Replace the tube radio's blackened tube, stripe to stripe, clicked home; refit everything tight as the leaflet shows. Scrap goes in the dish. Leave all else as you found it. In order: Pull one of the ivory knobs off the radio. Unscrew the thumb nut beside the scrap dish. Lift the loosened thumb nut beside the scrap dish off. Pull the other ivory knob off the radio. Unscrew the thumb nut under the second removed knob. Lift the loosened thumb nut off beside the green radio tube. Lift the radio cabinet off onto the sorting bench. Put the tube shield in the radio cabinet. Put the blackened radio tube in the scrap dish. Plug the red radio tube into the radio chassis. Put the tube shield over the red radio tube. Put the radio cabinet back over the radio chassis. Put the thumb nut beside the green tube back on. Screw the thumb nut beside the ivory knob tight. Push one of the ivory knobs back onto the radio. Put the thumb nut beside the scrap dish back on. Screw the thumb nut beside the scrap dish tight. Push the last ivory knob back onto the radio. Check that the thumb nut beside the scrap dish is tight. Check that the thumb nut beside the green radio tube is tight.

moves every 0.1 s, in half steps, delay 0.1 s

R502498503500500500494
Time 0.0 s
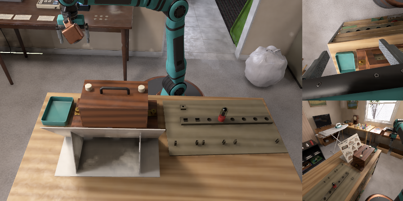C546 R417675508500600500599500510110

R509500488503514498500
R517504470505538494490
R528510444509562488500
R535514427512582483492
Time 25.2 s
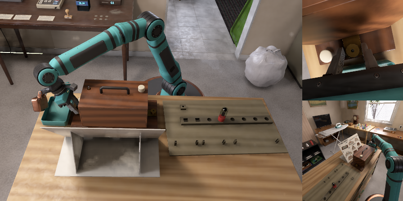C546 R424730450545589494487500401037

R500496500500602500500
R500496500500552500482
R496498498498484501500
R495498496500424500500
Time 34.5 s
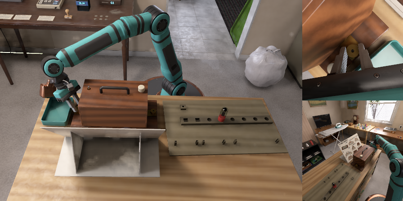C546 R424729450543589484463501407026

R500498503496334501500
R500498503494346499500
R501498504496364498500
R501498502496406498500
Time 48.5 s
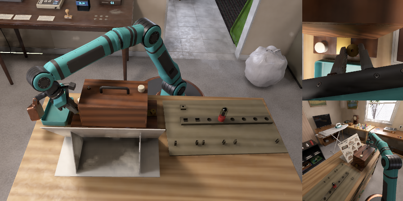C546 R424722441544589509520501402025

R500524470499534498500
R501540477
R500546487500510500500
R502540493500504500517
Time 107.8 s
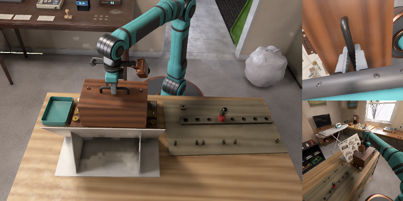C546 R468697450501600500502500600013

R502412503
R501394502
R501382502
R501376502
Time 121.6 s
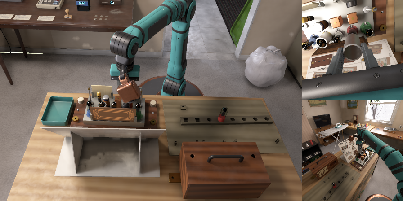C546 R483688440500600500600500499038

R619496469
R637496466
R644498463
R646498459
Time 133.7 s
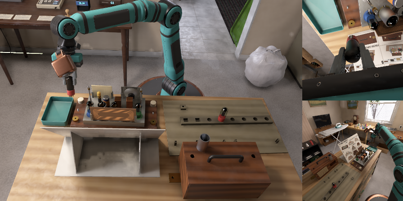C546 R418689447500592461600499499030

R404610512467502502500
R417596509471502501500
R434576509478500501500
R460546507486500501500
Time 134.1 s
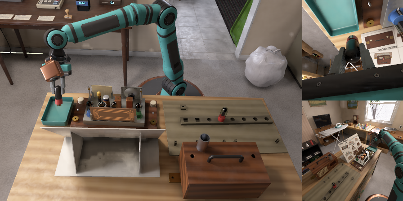C546 R404705448499584446600500498030

R479526506
R492508503
hold
hold
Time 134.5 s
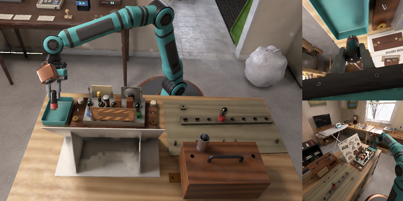C546 R400710448499582443600500499030

hold
R502514503
R502532503
R504552502
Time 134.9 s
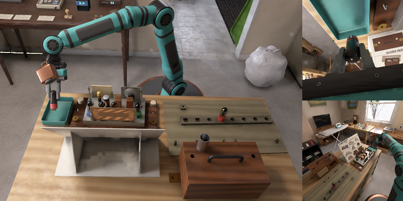C546 R400710448499582443600500499030

R504560502
R502556503
R502548503
R502536503
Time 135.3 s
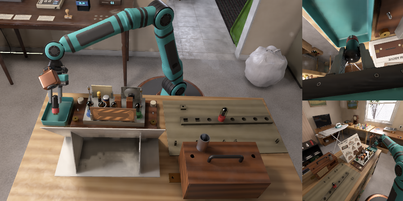C546 R400719448499582443600500499030

R502530503
hold
hold
R501502502
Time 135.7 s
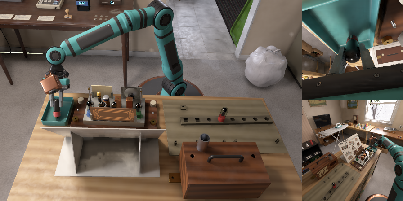C546 R400724448499582443600500499030

hold
hold
hold
R502498506500500500509
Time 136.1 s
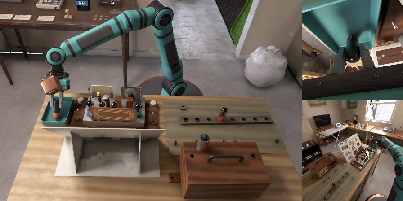C546 R400725448499582443600500499030

R502500509
R502504513
R502508516
R502512519
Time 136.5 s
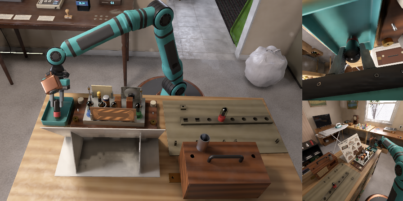C546 R400725449499582443600500498030

R501514522
R501516522
R501520522
R503522520
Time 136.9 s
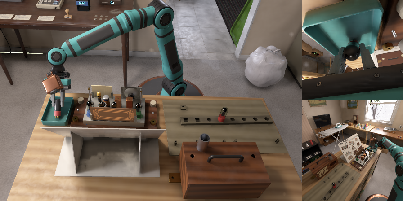C546 R400728452499582443600500498031

R503524518
R502524516
R502524513
R503522510
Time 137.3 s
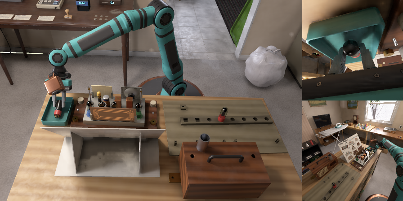C546 R400732455499582443600500499031

R502518509
R502514506
R501512504
R502510503
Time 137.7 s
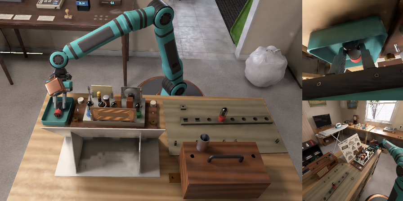C546 R400734455499582442600500499030

R501512502500500500520
R501510502
hold
R502498503
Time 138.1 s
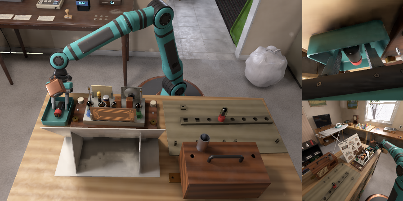C546 R400736456499582442600500499050

hold
hold
hold
hold
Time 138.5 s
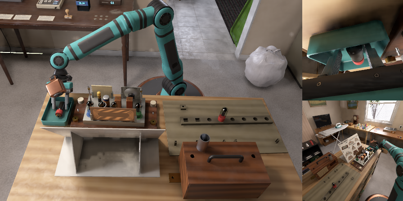C546 R400736456499582442600500499050

R501470502
R504438502
R511396502506500501500
R525366504513500500500
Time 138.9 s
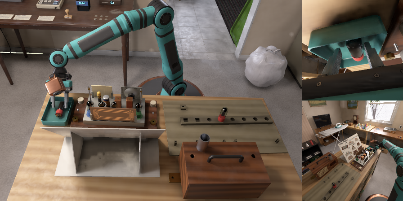C546 R400732456499582442600500498050

R545350504523500501500
R565342504532500499500
R581340505539500499500
R589344506543500501500
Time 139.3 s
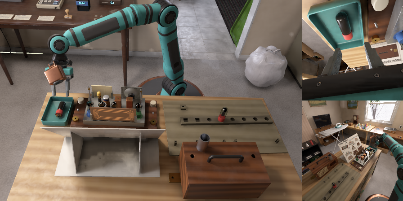C546 R408707456500589454600500499050

R606358506543500501500
R625376504540500500500
R650408501532500499500
R666440496524500499500
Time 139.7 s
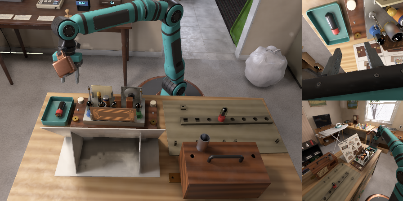C546 R425688456499597474600500499050

R678468495519500498500
R682486494516500498500
R684494493514500499500
R686498492513500498500
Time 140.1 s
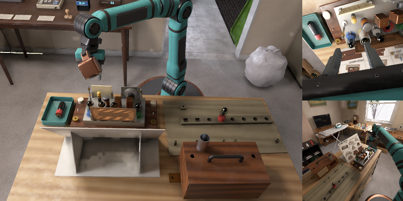C546 R448685455499598483600500498050

R686498492512498499500
R686498492512498499500
R686498492512498499500
R687498493513500498500
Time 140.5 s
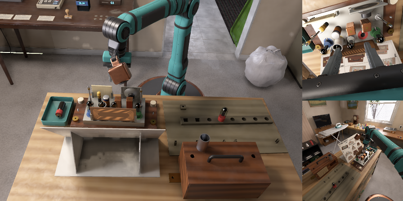C546 R479684453499600490600501499050

R686500492513500498500
R686502492513500498500
R686508492512500499500
R686514492509500498500
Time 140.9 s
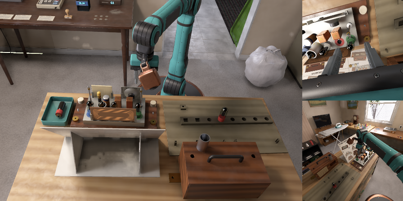C546 R503685452499600497600501499050

R684520490
R683526488
R683532488
R682538487
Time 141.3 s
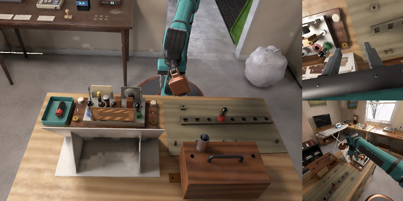C546 R530688450499600500600501499050

R682542487
R680542488
R680544488
R680542488
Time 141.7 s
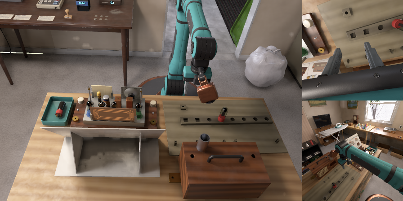C546 R561695448499600500600501499050

R679542489
R673540488
R647536490
R615528494
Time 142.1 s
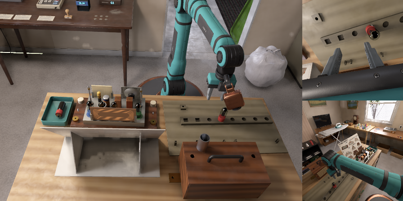C546 R583700446499600500600501499050

R572516496
R539508499
hold
hold
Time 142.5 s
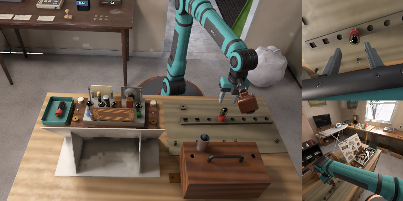C546 R595703445499600500600501499050

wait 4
R498498501
R497498500
hold
hold
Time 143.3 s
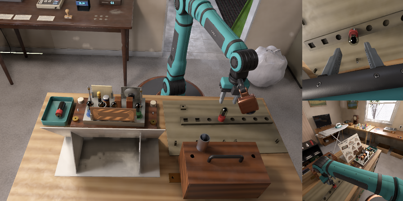C546 R595703445500600500600500499050

hold
hold
R500508503500514500503
R500520503500528500496
R502530503500542500500
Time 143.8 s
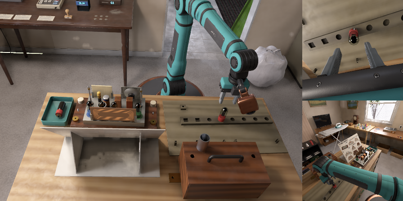C546 R595704445500600500600500496053

R502534503500548500500
R502536503500548500500
R502540503500544500500
R501548502500532500500
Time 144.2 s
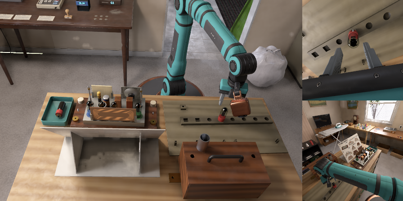C546 R596709445500600500596500473046

R501558502
R500562503500508500503
R498558501
R500542503500500500496
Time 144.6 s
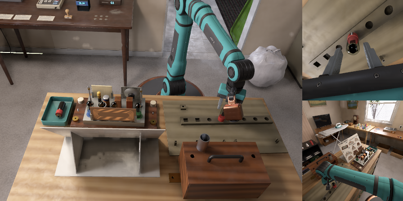C546 R596718445500600500593500462049

hold
hold
R498500501499500498494
R498498501
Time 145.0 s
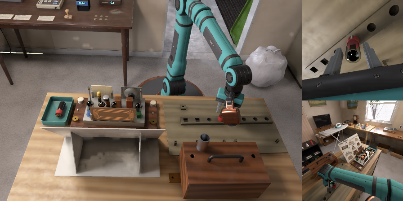C546 R596722445500600500593500462045

R498498501499500498494
hold
R500498503500500500494
hold
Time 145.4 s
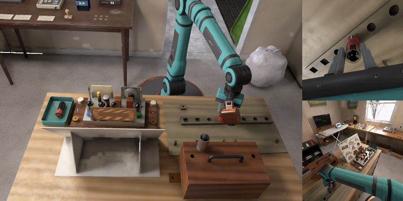C546 R596722445500600500593500462033

R500498503500500500494
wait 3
R498484501
R498468501
R498446501
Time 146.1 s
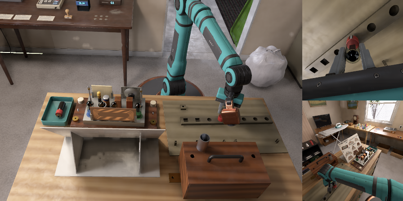C546 R596722445500600500593500462030

R498430501
R500424503
R500428503
R500448503
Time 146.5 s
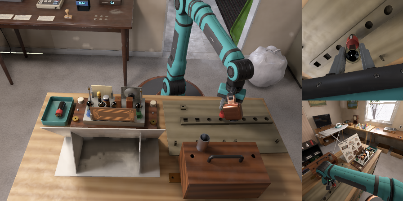C546 R596712445500600500593500462030

hold
hold
hold
hold
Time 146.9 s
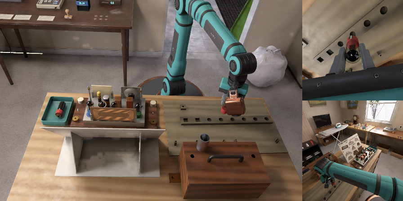C546 R596707445500600500593500462030

hold
R476488501500498500500
R447478499500494500500
R409464498500488500500
R380454497500484500500
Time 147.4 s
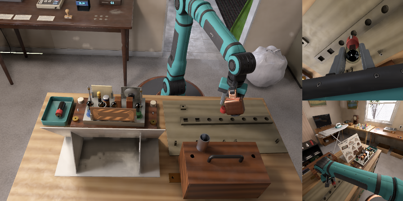C546 R593706445500600500593500463030

R360448497498480501500
R349444495500480503500
R345442496500478503500
R345440496500478503500
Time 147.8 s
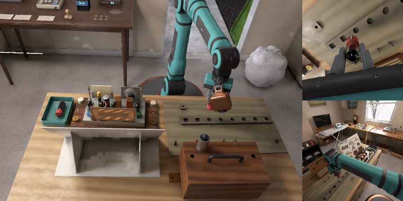C546 R572698444501600500596499473030

R343440497501478502500
R343440497498478501500
R343442497501478502500
R342444495500478503500
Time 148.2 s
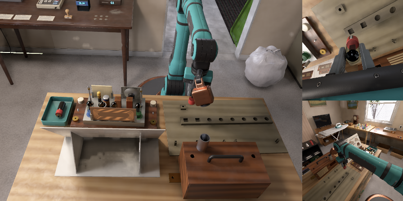C546 R549690443501600500599499484030

R342448495500478503500
R339456495500478503500
R342468498
R343480497501488502500
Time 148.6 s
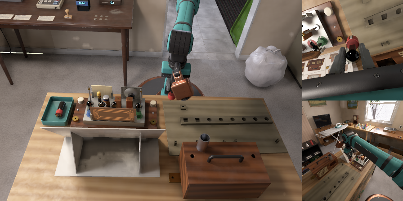C546 R528683442501600500600499494030

R348496496
R349506495
R352516495
R358520496
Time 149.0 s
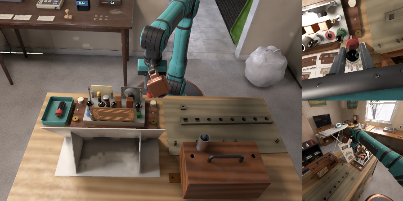C546 R502682441501600500600499499030

R378520496
R403516497
R440510500
R468504501
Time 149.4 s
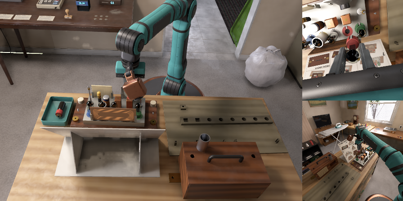C546 R484685440501600500600499499030

hold
R497498502
hold
hold
